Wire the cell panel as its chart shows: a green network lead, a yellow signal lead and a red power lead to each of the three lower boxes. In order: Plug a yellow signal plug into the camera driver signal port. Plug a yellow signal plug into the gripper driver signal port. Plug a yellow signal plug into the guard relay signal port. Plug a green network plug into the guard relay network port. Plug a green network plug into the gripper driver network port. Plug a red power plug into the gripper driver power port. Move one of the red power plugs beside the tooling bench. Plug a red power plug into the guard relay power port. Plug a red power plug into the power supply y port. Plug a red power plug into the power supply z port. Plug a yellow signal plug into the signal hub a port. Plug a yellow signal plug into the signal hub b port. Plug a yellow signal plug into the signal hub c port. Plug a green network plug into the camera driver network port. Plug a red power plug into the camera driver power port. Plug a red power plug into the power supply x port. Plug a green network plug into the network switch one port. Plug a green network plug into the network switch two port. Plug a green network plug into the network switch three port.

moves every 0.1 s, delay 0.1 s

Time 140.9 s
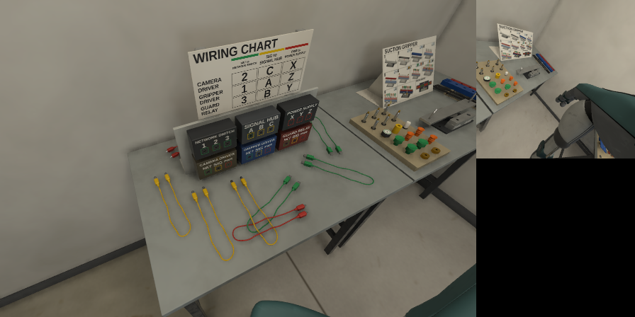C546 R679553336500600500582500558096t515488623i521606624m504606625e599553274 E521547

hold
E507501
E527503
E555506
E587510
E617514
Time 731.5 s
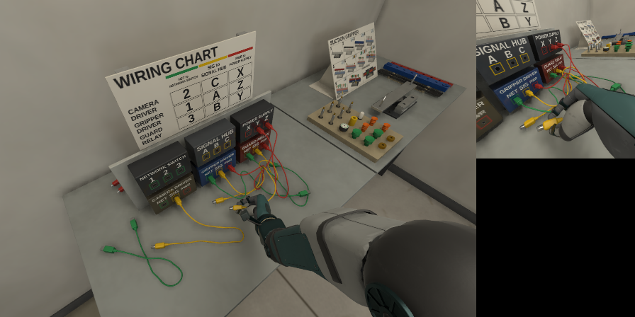C548 R504661337431564533550509586000t504536623i519554625m507545563e540546257 E553549

R501516497506497497500t508507499i499494498
R500511498504498498500t508508499
R499506499i501492497m500499501
hold
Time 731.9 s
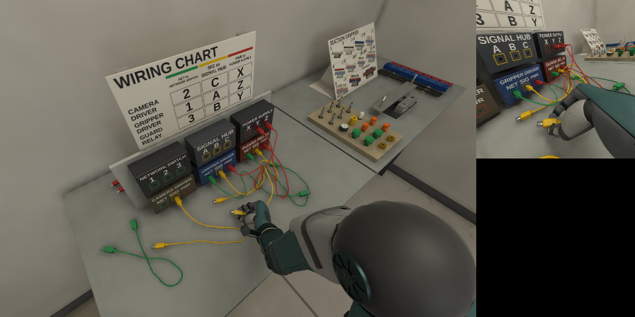C548 R505667336432564536547500588002t508534625i516556626m507545563e537552265 E553549

R500500500
hold
hold
R500502500
R500504500
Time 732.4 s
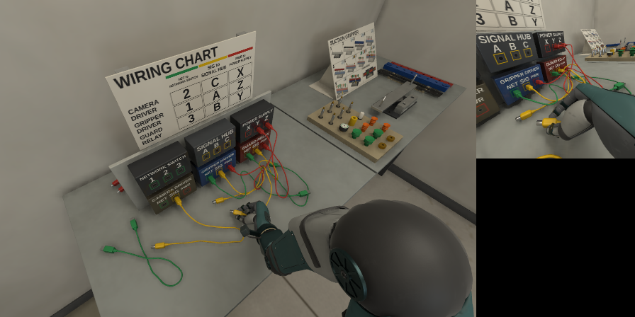C548 R505667336432564536547500588002t509533625i517556626m507544564e537552265 E553549

R500506500
R500506501
R501506501
R501505500
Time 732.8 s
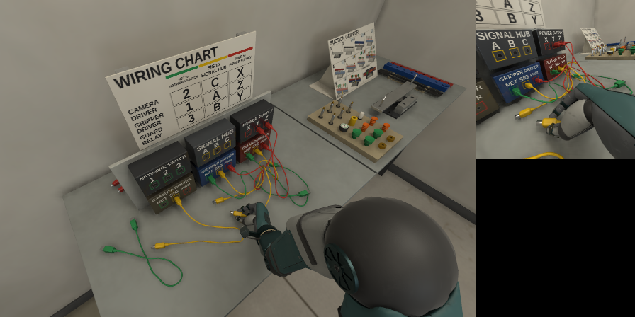C548 R505669336432564536547500588002t509533625i517556626m507544564e537554267 E553549

R501505500
R500504501
R501504501
R500500499t501513496i501489496
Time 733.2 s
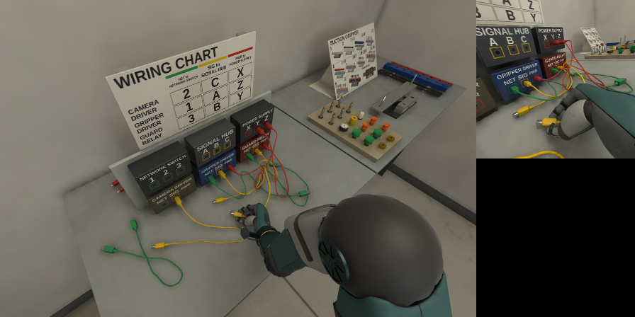C548 R505671337432564536547500588002t510533625i517556626m507544564e536555269 E553549

R500499499t500512496
Rt501512496m500501499
hold
hold
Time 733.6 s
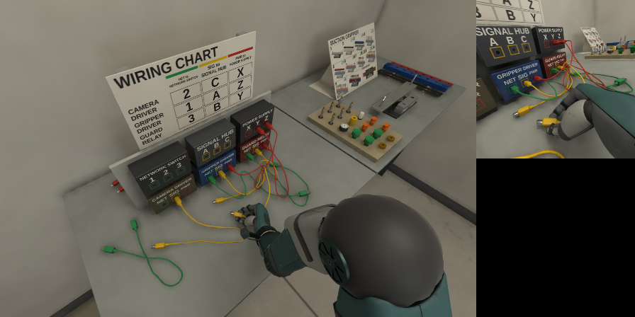C548 R505671337432564536547500588002t510534624i516556626m507545564e536555269 E553549

hold
Rt501507498i501493498
Rt500501500i500499500
R500499500t500498500i500502500
Rt500496500i500503500
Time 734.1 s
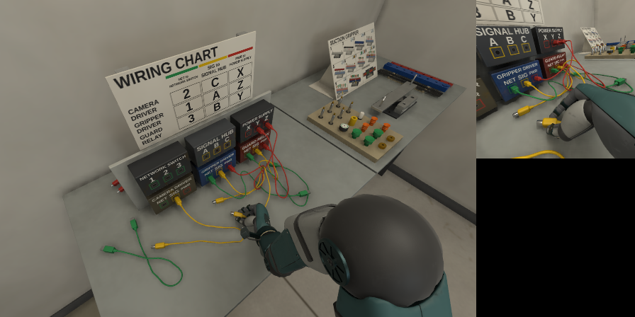C548 R505671337432564536547500588004t510533625i516557626m507545563e536555269 E553549

Rt501493500i499508499m500500502
Rt504490500i499512499m500501504
Rt504495500i499509500m500499505
Rt504499500i500504500m499498507
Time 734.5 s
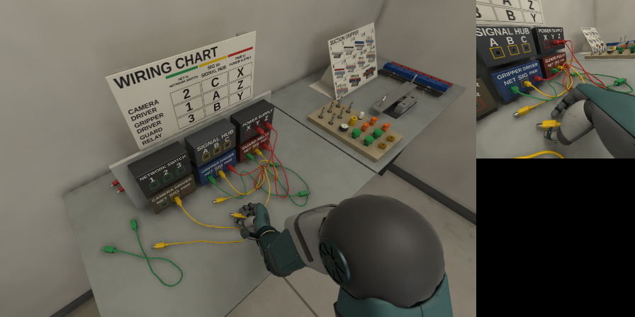C548 R505671337432564536547500588017t512524625i515567625m507546566e536555269 E553549

hold
Rm500499505
Rm500500502
Rm500500502
hold
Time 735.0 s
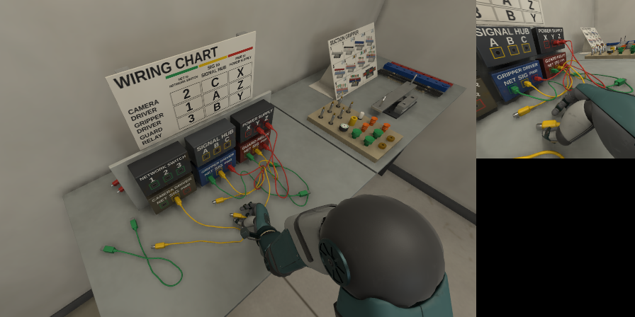C548 R505671337432564536547500588016t515525625i515569625m506543573e536555269 E553549

hold
R500497500
R500494500
R500490498
R500488496
R500484495499499499500
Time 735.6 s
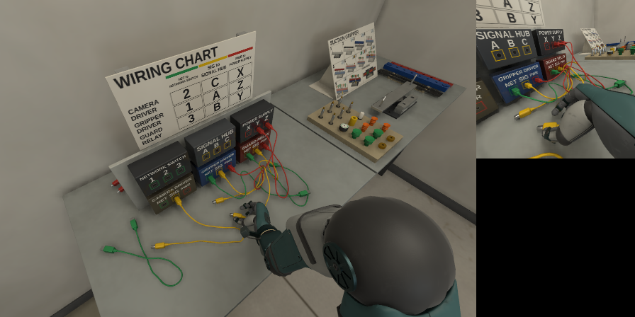C548 R505669336432564536547500588016t515525625i515569625m506543574e537553267 E553549

R501482494498499498500
R501482492497498497500
R501485492497498497500
R501489494497498497500
